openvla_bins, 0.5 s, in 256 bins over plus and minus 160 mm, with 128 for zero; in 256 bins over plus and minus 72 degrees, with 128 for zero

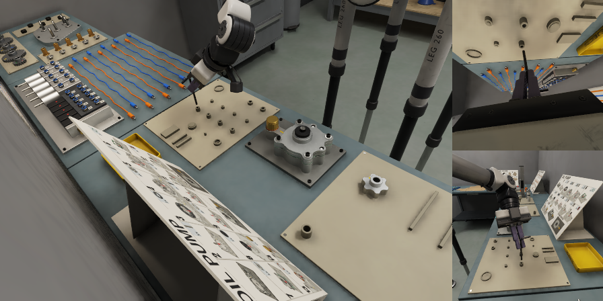R -90 -178 809, -50 32 80, -48 66 -57, 5. Base. Camera 527, -13 -69 -71

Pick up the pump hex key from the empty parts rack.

129 129 131 129 126 129 0 128 128 128
